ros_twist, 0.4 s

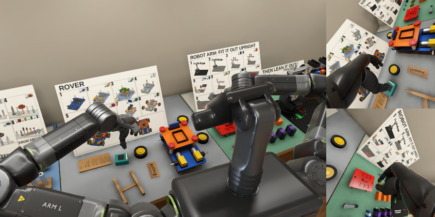R 453 -253 148, -6 -30 -95, 98 -18 0, 0, tips 15 36 125, 16 57 125, 6 44 74, -9 40 67, -21 39 60. L 434 195 122, 0 0 -100, -78 63 0, 56, tips 15 -11 124, 24 -82 125, 6 -82 125, -10 -40 66, -21 -39 60. Base. Camera -156 249 758, 73 -23 -64, -30 -95 0

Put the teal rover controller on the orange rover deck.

right_twist: {linear: {x: 0.000, y: 0.000, z: 0.000}, angular: {x: 0.00, y: 0.00, z: 0.00}}
right_gripper: {position: 0.001}
right_thumb: {thumb_x: 0.000, thumb_y: 0.000, thumb_z: 0.000}
right_index: {index_x: 0.000, index_y: 0.000, index_z: 0.000}
right_middle: {middle_x: 0.000, middle_y: 0.000, middle_z: 0.000}
right_ring: {ring_x: 0.000, ring_y: 0.000, ring_z: 0.000}
right_little: {little_x: 0.000, little_y: 0.000, little_z: 0.000}
left_twist: {linear: {x: 0.006, y: 0.050, z: -0.039}, angular: {x: 0.00, y: 0.01, z: 0.70}}
left_gripper: {position: 0.056}
left_thumb: {thumb_x: 0.000, thumb_y: 0.000, thumb_z: 0.000}
left_index: {index_x: 0.000, index_y: 0.000, index_z: 0.000}
left_middle: {middle_x: 0.000, middle_y: 0.000, middle_z: 0.000}
left_ring: {ring_x: 0.000, ring_y: 0.000, ring_z: 0.000}
left_little: {little_x: 0.000, little_y: 0.000, little_z: 0.000}
cmd_vel: {linear: {x: 0.000, y: 0.000}, angular: {z: 0.000}}
